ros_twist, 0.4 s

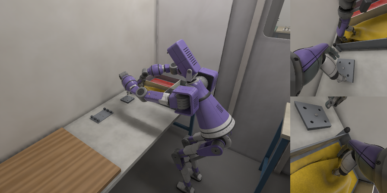R 708 -132 828, -12 -26 -96, 88 41 -22, 48, tips 15 13 125, 21 76 125, 4 77 125, -13 77 122. L 700 67 904, -6 8 -99, -58 81 10, 70, tips 15 -4 125, 21 -89 125, 4 -89 125, -13 -90 122. Base. Camera -335 1154 1760, 52 -68 -52, -80 -60 -2

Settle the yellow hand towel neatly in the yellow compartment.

right_twist: {linear: {x: 0.000, y: 0.005, z: -0.001}, angular: {x: -0.05, y: -0.02, z: 0.22}}
right_gripper: {position: 0.049}
right_thumb: {thumb_x: 0.000, thumb_y: 0.003, thumb_z: 0.000}
right_index: {index_x: 0.000, index_y: 0.000, index_z: 0.000}
right_middle: {middle_x: 0.000, middle_y: 0.000, middle_z: 0.000}
right_ring: {ring_x: 0.000, ring_y: 0.000, ring_z: 0.000}
left_twist: {linear: {x: 0.000, y: 0.000, z: 0.000}, angular: {x: 0.00, y: 0.00, z: 0.00}}
left_gripper: {position: 0.070}
left_thumb: {thumb_x: 0.000, thumb_y: 0.000, thumb_z: 0.000}
left_index: {index_x: 0.000, index_y: 0.000, index_z: 0.000}
left_middle: {middle_x: 0.000, middle_y: 0.000, middle_z: 0.000}
left_ring: {ring_x: 0.000, ring_y: 0.000, ring_z: 0.000}
cmd_vel: {linear: {x: 0.000, y: 0.000}, angular: {z: 0.000}}
